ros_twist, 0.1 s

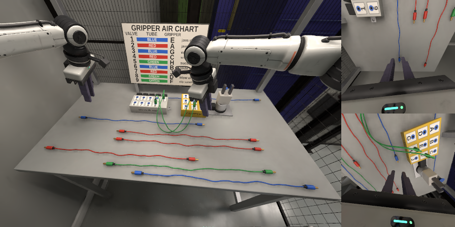R 510 -169 986, 4 -32 -95, 82 -53 22, 25. L 581 340 1018, 8 30 -95, -100 0 -8, 25. Camera 150 -3 1358, 68 -2 -73, -3 -100 0

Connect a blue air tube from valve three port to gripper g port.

right_twist: {linear: {x: 0.019, y: 0.021, z: -0.048}, angular: {x: -0.42, y: 0.42, z: 0.32}}
right_gripper: {position: 0.025}
left_twist: {linear: {x: -0.008, y: 0.130, z: -0.066}, angular: {x: 0.60, y: 0.01, z: -0.12}}
left_gripper: {position: 0.025}
